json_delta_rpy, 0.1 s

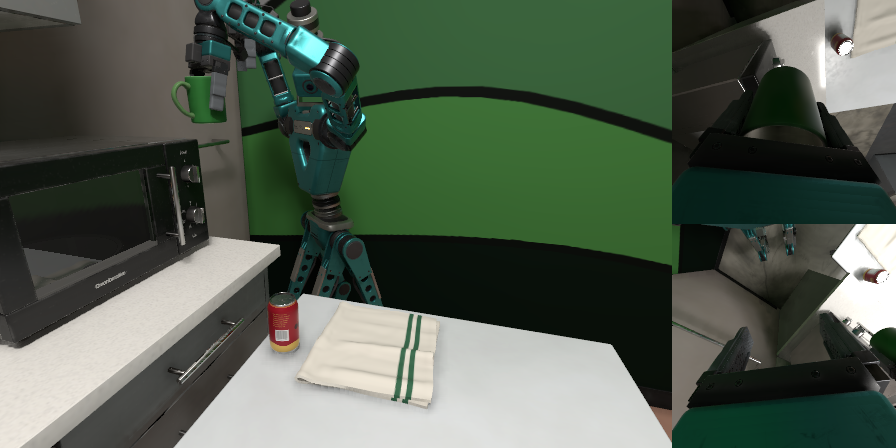R 281 34 1362, 0 0 -100, 0 100 0, 94. L 443 298 1256, 19 7 -98, -33 94 0, 82. Camera 573 1191 1259, -43 -85 -31, -89 45 0

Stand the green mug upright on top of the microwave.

{"left": {"position": {"x": 20.9, "y": -11.7, "z": 1.3}, "rotation": {"roll": 0.1, "pitch": -0.1, "yaw": -0.8}, "grip": 0.77}}
